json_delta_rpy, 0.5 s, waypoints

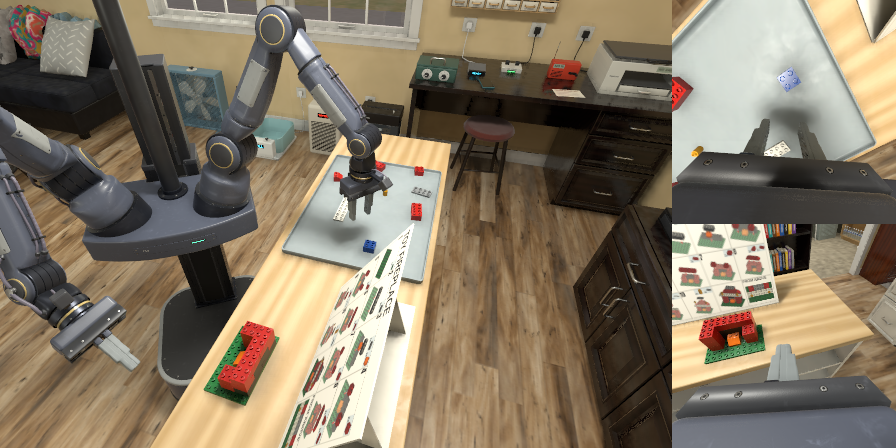R 578 -45 127, 61 59 -53, 69 -72 0, 0. L 261 511 98, 0 -1 -100, 26 -96 1, 41. Base. Camera 1012 210 765, -72 22 -66, 29 96 0

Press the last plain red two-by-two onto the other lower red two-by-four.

{"right": {"position": {"x": -0.1, "y": 0.2, "z": 0.1}, "grip": 0.01}, "left": {"position": {"x": -125.4, "y": 158.6, "z": -5.5}, "rotation": {"roll": 0.3, "pitch": 0.2, "yaw": -18.6}}}
